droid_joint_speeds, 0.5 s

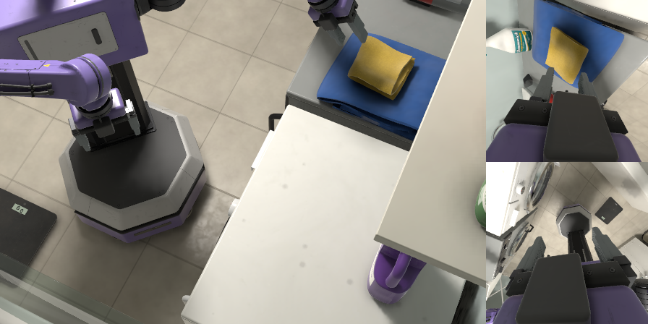R joints 137 10 74 83 101 110 -149, 422 33 297, 0 0 -100, 0 -100 0, 94. L joints 94 127 105 124 -76 -101 -11, 309 623 192, 34 43 -83, -53 -65 -55, 50. Torso joints 706. Camera 1083 123 1448, -40 11 -91, 33 94 -3

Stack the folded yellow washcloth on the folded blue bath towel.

[0.00, 0.00, 0.00, 0.00, 0.00, 0.00, 0.00, 0.00, -0.04, -0.05, 0.08, -0.05, 0.13, -0.11, 0.03, 0.47, 0.000]
